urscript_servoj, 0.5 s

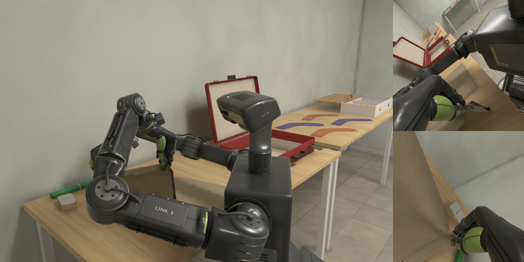R joints 89 32 -61 53 85 -72 -49, 683 -247 115, 29 -17 -94, 49 87 0, 0, tips 15 38 126, 21 53 126, 4 52 128, -12 47 121, -28 49 110. L joints 106 14 -60 89 128 -92 -29, 316 -44 264, -1 1 -100, 50 87 1, 0, tips 15 -40 126, 22 -53 127, 2 -50 126, -13 -47 121, -28 -49 109. Torso joints 222. Base. Camera -20 857 628, 24 -93 -26, -97 -25 -2
servoj([1.5509, 0.5664, -1.0711, 0.9335, 1.4771, -1.2636, -0.8609]) # right
rq_move(255) # right
set_thumb([0.015, 0.038, 0.126]) # right
set_index([0.021, 0.053, 0.126]) # right
set_middle([0.004, 0.052, 0.128]) # right
set_ring([-0.012, 0.047, 0.121]) # right
set_little([-0.028, 0.049, 0.110]) # right
servoj([1.8474, 0.2402, -1.0433, 1.5505, 2.2360, -1.6043, -0.5006]) # left
rq_move(255) # left
set_thumb([0.015, -0.040, 0.126]) # left
set_index([0.022, -0.053, 0.127]) # left
set_middle([0.002, -0.050, 0.126]) # left
set_ring([-0.013, -0.047, 0.121]) # left
set_little([-0.028, -0.049, 0.109]) # left
set_torso([0.222])
set_base([0.000, 0.000, 0.0000])

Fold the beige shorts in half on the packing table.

servoj([1.5502, 0.5703, -1.0699, 0.9386, 1.4777, -1.2636, -0.8602]) # right
set_thumb([0.017, 0.060, 0.118]) # right
set_index([0.020, 0.042, 0.122]) # right
set_middle([0.005, 0.041, 0.123]) # right
set_little([-0.027, 0.049, 0.110]) # right
servoj([1.8505, 0.2379, -1.0433, 1.5516, 2.2361, -1.6031, -0.4966]) # left
rq_move(254) # left
set_thumb([0.020, -0.080, 0.105]) # left
set_index([0.019, -0.030, 0.116]) # left
set_middle([0.005, -0.040, 0.120]) # left
set_base([-0.003, -0.004, -0.0001])
